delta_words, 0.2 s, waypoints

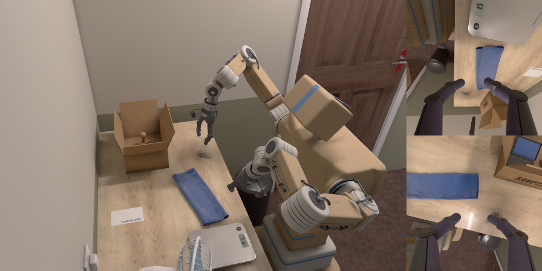R 8 875 1169, -18 98 -9, -43 0 90, 50, tips 0 -34 146, 0 33 147. L 142 886 879, -25 89 38, -89 -5 -46, 36, tips 0 26 146, 0 -26 146. Camera 1071, 1 59 80, 100 -1 0

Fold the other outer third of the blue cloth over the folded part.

done
